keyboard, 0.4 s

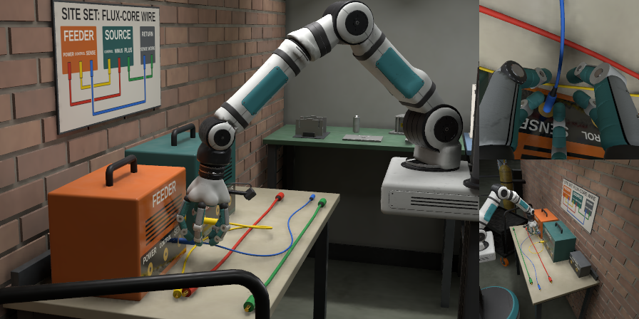R -85 492 1531, -14 99 3, -75 -8 -66, 41, tips 0 -29 146, 27 -8 146, 17 22 147, -17 23 146, -28 -9 146. Base. Camera 1359, 0 20 98, 100 -1 0

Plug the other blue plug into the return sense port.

> d45 r48 w28 e4 ring 3 -4 0
